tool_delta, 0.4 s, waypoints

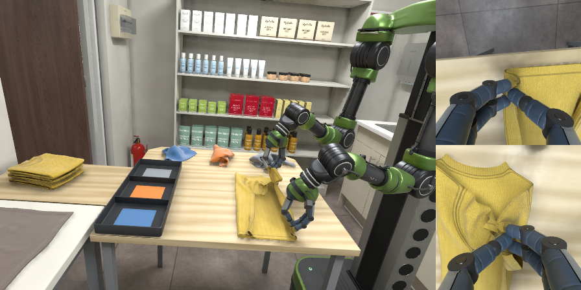R 262 432 987, 0 100 0, 98 0 21, 0, tips 0 -4 145, 12 5 147, -12 5 146. L 278 482 670, 0 100 0, -99 0 17, 0, tips 0 8 145, 12 -5 147, -12 -4 147. Base. Camera 534, 3 34 94, 100 -8 0

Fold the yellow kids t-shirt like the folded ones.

R510461524500500500500t500524485i500480489m500482490 L502515508500500500500t500476486i500520489m500519489 B500500500
